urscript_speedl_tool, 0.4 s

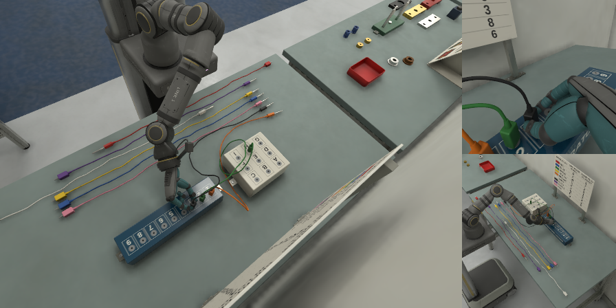R -46 681 210, 70 63 -33, -42 -1 -91, 4, tips 14 29 103, 14 51 105, 6 38 53. Base. Camera 747, 8 87 48, 100 -10 0

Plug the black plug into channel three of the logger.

speedl(in_tool([0.010, 0.001, -0.011, 0.00, 0.00, 0.00]), a=5)
rq_move(255)
set_thumb([-0.003, -0.001, 0.001])
set_index([0.000, 0.000, 0.000])
set_middle([0.000, 0.000, 0.000])
set_base([0.000, 0.000, 0.000])
